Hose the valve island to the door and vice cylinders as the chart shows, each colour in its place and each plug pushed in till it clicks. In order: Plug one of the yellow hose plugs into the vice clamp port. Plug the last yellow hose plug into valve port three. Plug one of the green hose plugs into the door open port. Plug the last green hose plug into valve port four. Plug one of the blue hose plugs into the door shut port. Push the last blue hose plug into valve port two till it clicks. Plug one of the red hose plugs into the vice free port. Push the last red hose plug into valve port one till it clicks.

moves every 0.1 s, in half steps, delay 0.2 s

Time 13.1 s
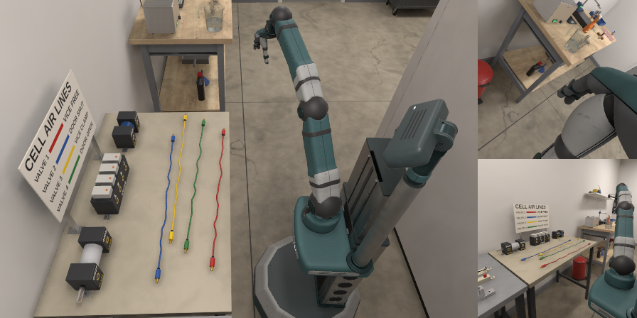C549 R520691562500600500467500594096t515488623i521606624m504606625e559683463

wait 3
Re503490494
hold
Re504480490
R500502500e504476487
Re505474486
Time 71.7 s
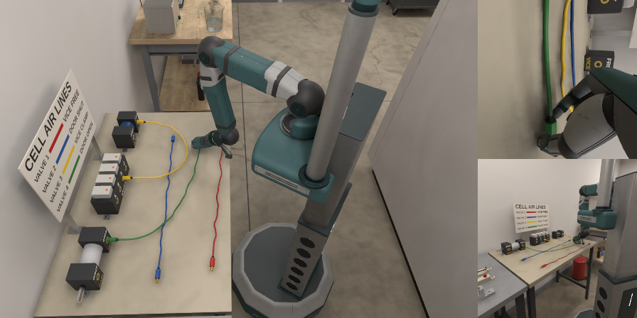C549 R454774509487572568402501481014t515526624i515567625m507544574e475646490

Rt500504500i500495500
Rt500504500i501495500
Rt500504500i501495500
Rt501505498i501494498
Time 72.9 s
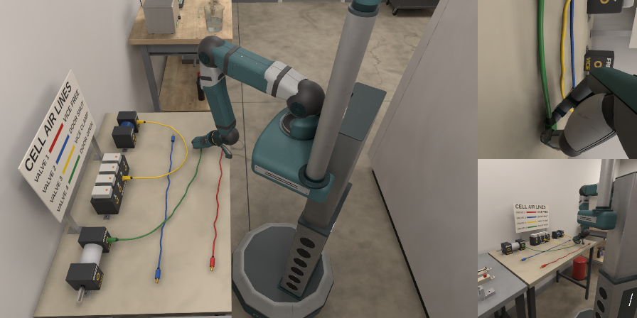C549 R454774509487572568402501481004t514532624i516558625m507544569e475646490

R497468497501498499500
R491448489503492494500m500500497
R481434480508482488500
R472436472512474484500
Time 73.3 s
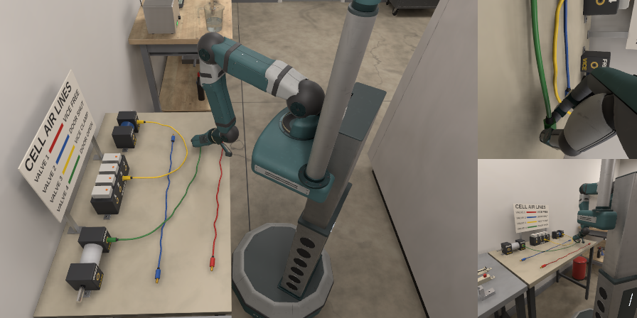C549 R453770509487572569402502479004t515532624i516558625m507544566e475643490

R470454468515470481500m500501498
R468470466516470482500
R468480466515470484500
R467484465515470484500
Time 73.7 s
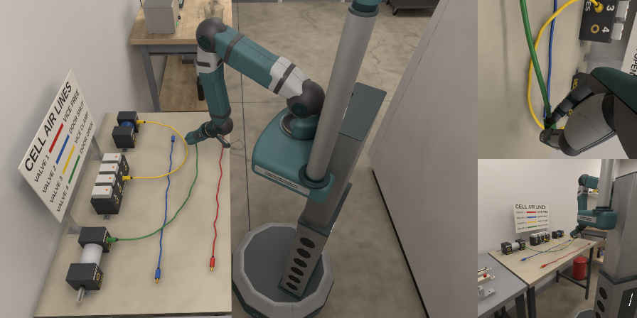C549 R447758503482567572409517462004t515532624i516558625m507545563e476628482

R467490465515470484500
R467494465515470484500
R467496465515470484500
R467498465515468484500
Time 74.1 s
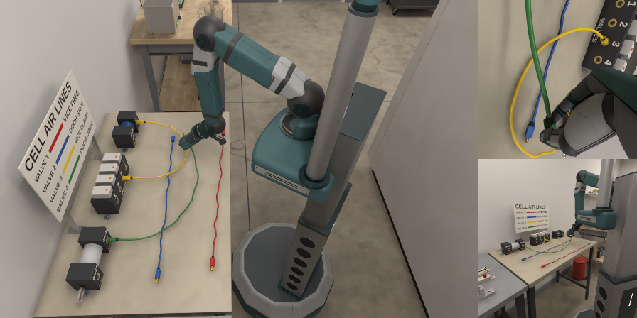C549 R440755495473561575423532445004t515532624i516558625m507545562e475622475

R468500463516468485500
R468500463515468486500
R467502465515470486500
R467504465515468486500
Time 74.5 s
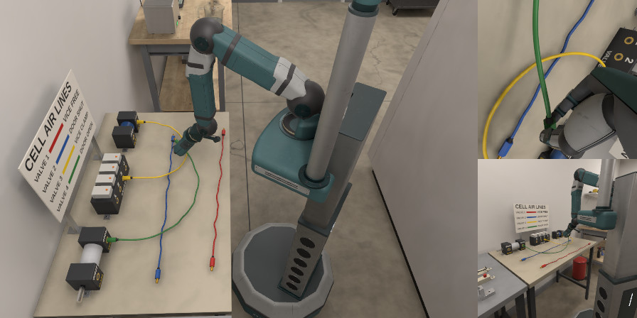C549 R433754488462555574442548434004t515532624i516558625m507545562e473621468

R467504465515468486500
R467504465515468486500
R466504464515468486500
R463504464515468486500
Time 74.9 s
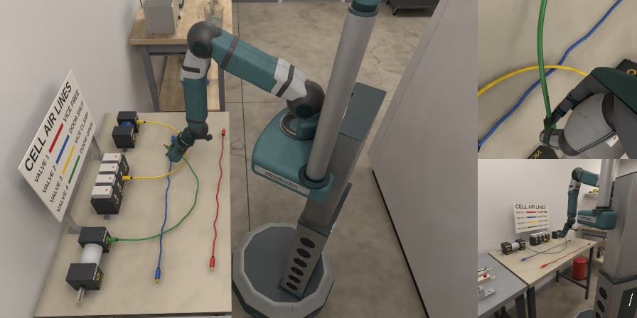C549 R426755481450551570464561429004t515532624i516558625m507545562e472620462

R461506465515468486500
R461508465515468489500
R459510465515468489500
R450520466514470488500
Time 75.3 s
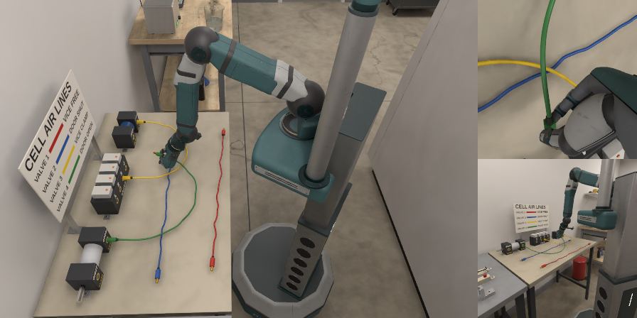C549 R417756473439549562488571431004t515532624i516558625m507545562e470621457

R438536474511474491500
R431540481507482495500t505525490
R433532488
R447520493500498500500
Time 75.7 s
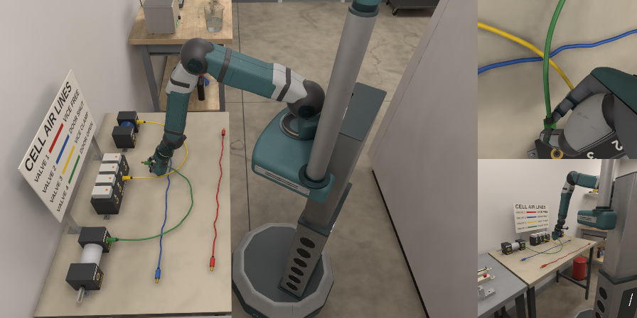C549 R405762467430548553507578438004t515532624i516558625m507545562e467628453

R469508496500498500500
R486500498t502525490i505476489
R491498498
hold
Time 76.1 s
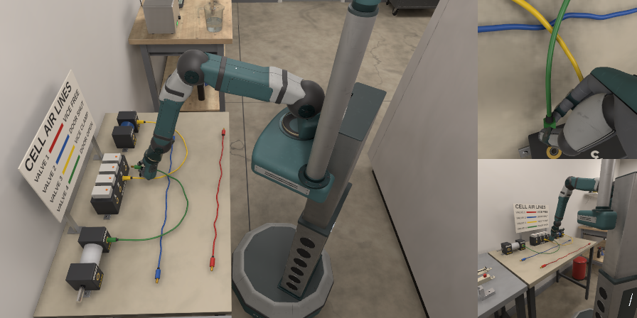C549 R395765466429548551509578438004t516532624i516558625m507545562e464636452

R497500500
hold
hold
R490500499503494494500
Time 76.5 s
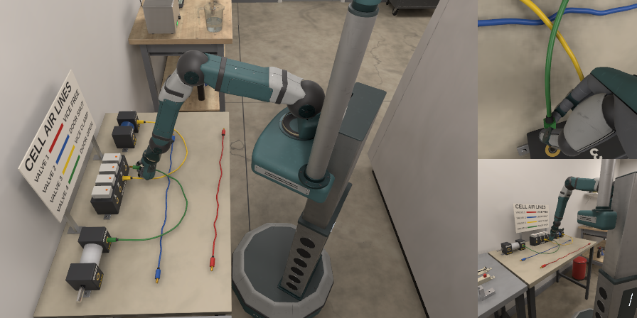C549 R394765465429548551509578438004t516532624i516558625m507545562e464636452

R482500500505488488500
R482500500504490490500
R489500501
R493500502
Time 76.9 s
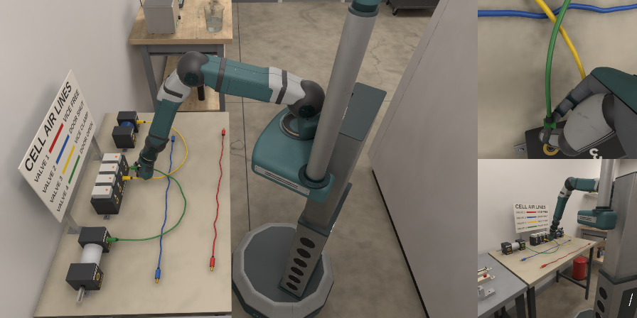C549 R392765465429551549516579441004t516532624i516558625m507545562e464637451

R494500500
R497500500500500500500
hold
hold
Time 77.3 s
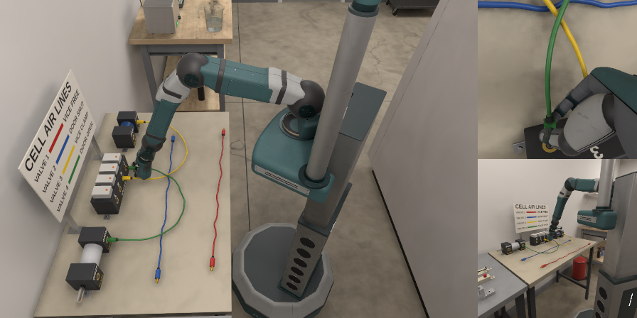C549 R390766465429551548517579441004t516532624i516558625m507545562e464638451

R496498502501498501500t504536483i507465481m500500501
R490498502t505542477i509460475
R487498502t505543476i509459474
R485498502i509459473
R482498502t506543476
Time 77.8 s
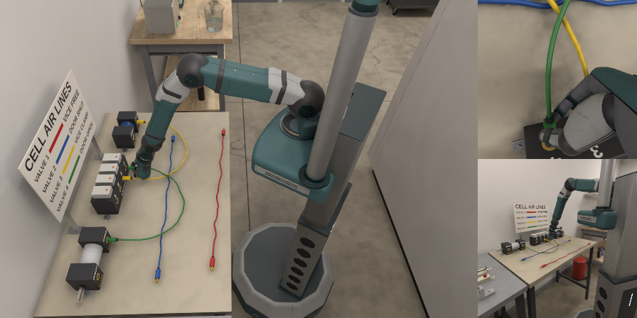C549 R389765465428551548518579442004t516533624i516558625m507545563e464638451

R479496503
R479496503
R473494503
R470494503
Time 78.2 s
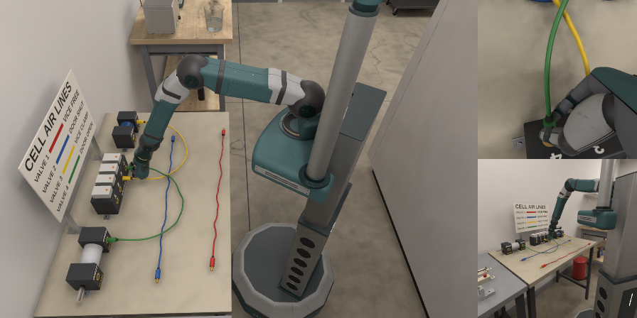C549 R388765465429551548518579442003t516534624i516558625m507545563e463639451

R470496503
R476496503
R482496502
R493502502i510455471m500500499
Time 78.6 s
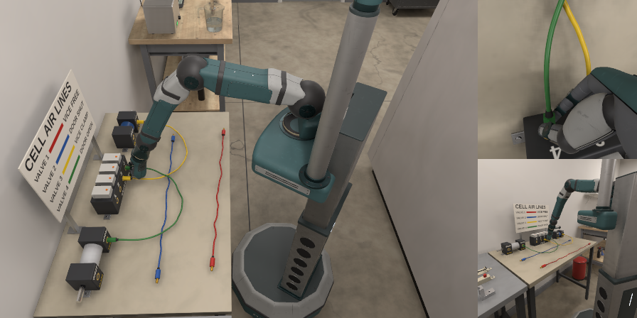C549 R385765465429552548518579442001t520537623i516561626m507545563e463640451

R506506500
R511506499501498501500
R511506499
R511504499
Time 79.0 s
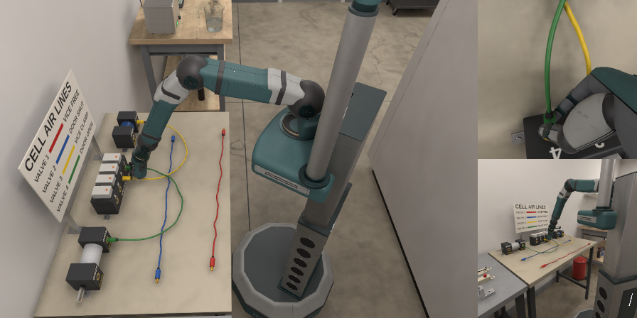C549 R386765465428550548517580442001t519537623i515561626m507545562e463640451

R510504498
hold
hold
R503500500t501522491i505475490
R499498501500500500500t500499500i500499500
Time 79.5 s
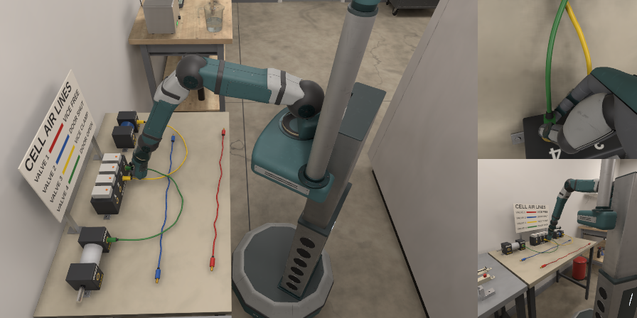C549 R386765465427550547517580443001t519537623i515561626m507545562e463640451

R499496501t500498500i500502500
Rt500496500i500504500
R503498500t499494500i500504499m500500502
R508494497t497494500i500504499m500499507
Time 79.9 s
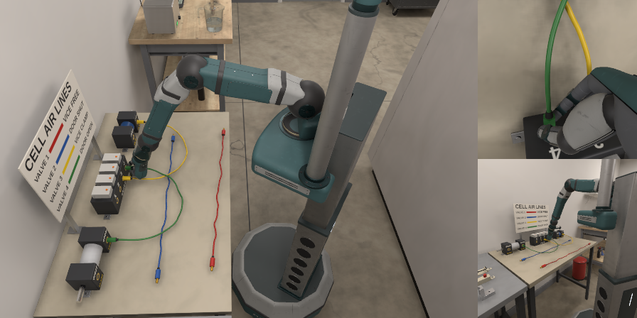C549 R386765465427550547517580443004t520535624i515563626m507545562e463640451

R517488491500498500500t497496501i500502500m500499505
R518482486t497498501i500499500m499499507
R512488489m499500505
R506496497m499500505
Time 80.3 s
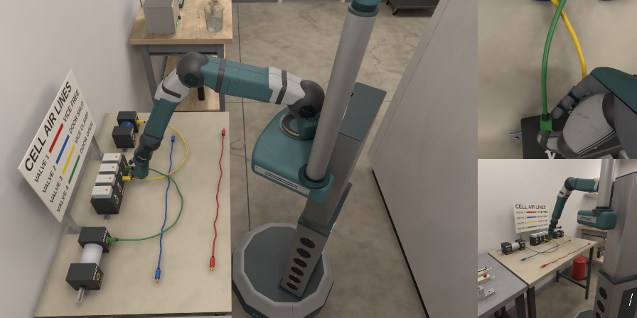C549 R388763464427550547518580443012t517528624i515568625m507544568e464637451

Rm500500502
Rm500500502
R501498499t500494500i500506500
R509484490497502500500t500491500i500509500
R520468478493506502500m500500501
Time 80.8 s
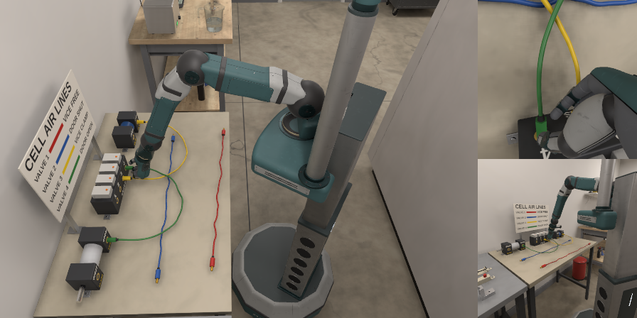C549 R389762463427550547518580443012t516528625i515566625m506543573e464635450

R529460459487516502500
R531462445480524504500
R529470440478528504500
R525478442476530503500
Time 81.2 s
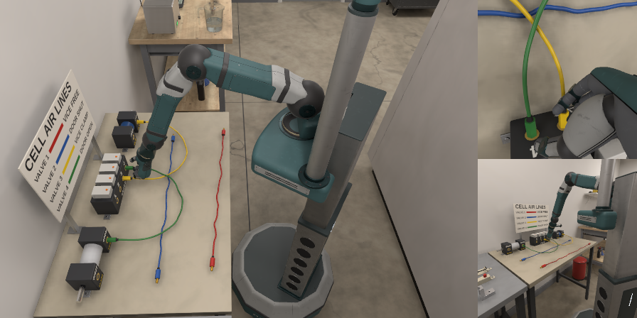C549 R393756458429552548514577438024t516520625i515574625m506543574e467628448

R523484445476530503500
R520486445476528503500
R520488445477528501500
R518490447477528501500
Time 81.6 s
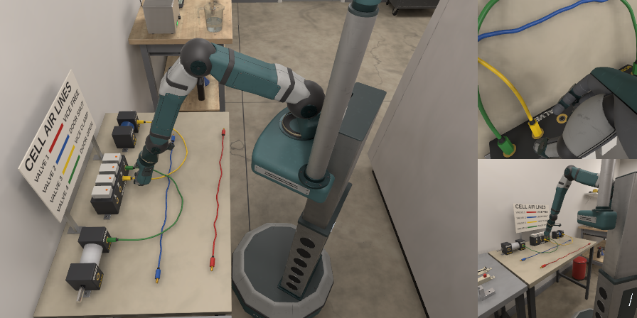C549 R399751446439559553496565424025t516519624i515575625m506543574e470621441

R517492448477528501500
R516492447475528501500
R517492448476528500500
R517494448476528500500
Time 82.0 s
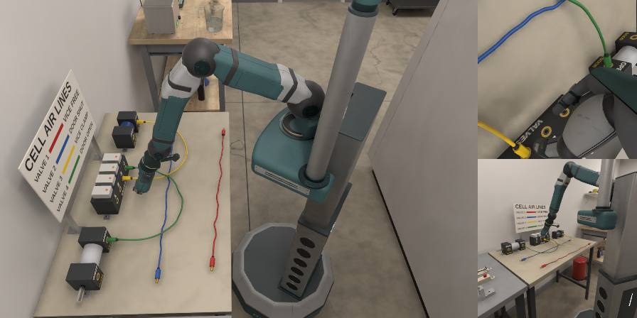C549 R404749435450568554479551417025t516519624i515575625m506543574e472618436

R514494451476528500500
R514494451476528500500
R516496452474528499500
R516496452476526497500
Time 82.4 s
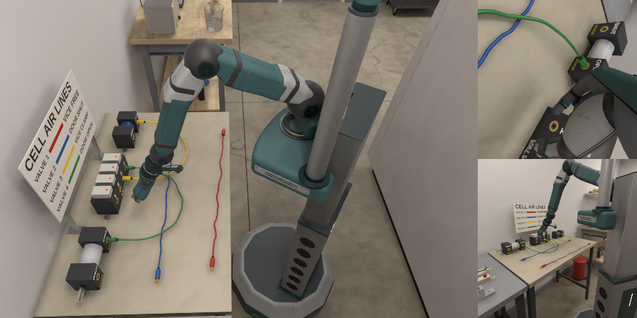C549 R407748426460576551463537415025t516519624i515575625m506543574e474616431

R516496452476526497500
R516498452474526499500
R515498454474528499500
R515498454474526496500
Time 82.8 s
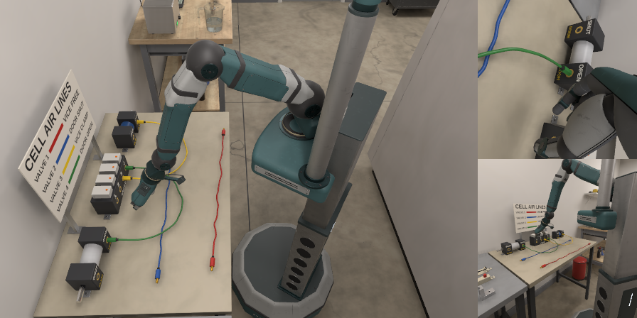C549 R412748414472587542444521420025t516519624i515575625m506543574e476615427

R515498454474526496500
R515498454474526496500
R515500454474526496500
R516502455473526494500
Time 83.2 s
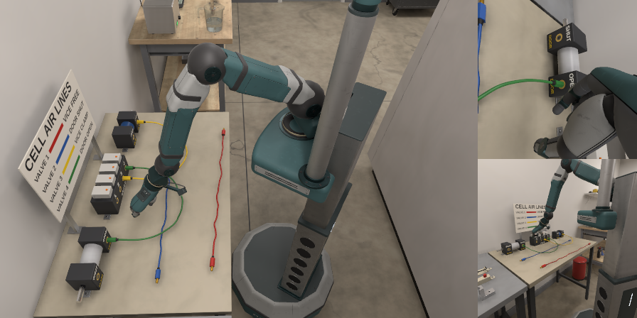C549 R415748404482594529429508430025t516519624i515575625m506543574e477614423

R515504457474526493500
R515504457474526493500
R516504455474524493500
R518506457474524493500
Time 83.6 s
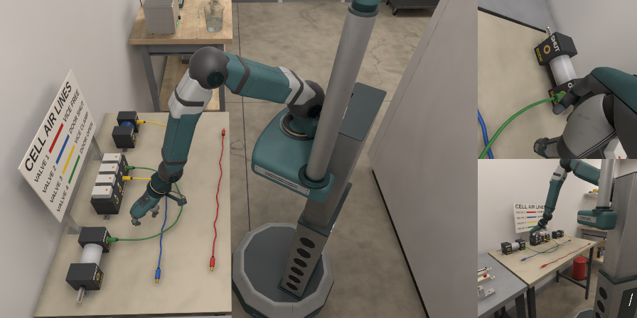C549 R419748394491599513416499445025t516519624i515575625m506543574e478615419

R518508457474524493500
R515510457474524493500
R515514457473524492500
R515516457473524492500
